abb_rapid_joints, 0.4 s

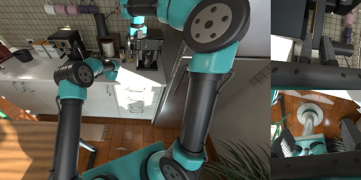R joints -18 23 80 -19 84 21, 606 -234 322, 0 0 -100, 0 -100 0, 94. L joints -24 63 70 53 -67 37, 841 31 92, 90 43 -2, 1 2 100, 17. Camera 44 -26 589, 63 -22 -75, -33 -94 0
T_ROB_R: MoveAbsJ [-17.8,22.7,80.3,-19.2,83.7,21.1], vmax, fine, tool0;
T_ROB_R: g_MoveTo 94.0;
T_ROB_L: MoveAbsJ [-23.9,63.2,70.5,53.2,-67.2,36.6], vmax, fine, tool0;
T_ROB_L: g_MoveTo 16.8;

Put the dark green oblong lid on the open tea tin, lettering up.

T_ROB_L: MoveAbsJ [-23.7,63.9,71.4,51.8,-68.6,38.3], vmax, fine, tool0;
T_ROB_L: g_MoveTo 0.0;
